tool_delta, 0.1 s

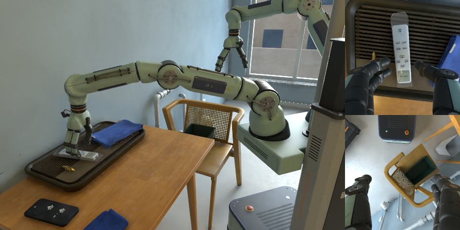R 338 357 1478, 0 100 0, -95 0 -30, 152, tips 0 -92 177, 15 90 178, -15 90 178. L -413 554 937, -13 99 4, 29 0 96, 59, tips 0 41 177, 15 -40 178, -15 -41 178. Camera 1384, -1 41 91, 100 4 0

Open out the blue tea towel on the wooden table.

R500499500500500500500 L497516464501499503482t500490500i500510500m500510500
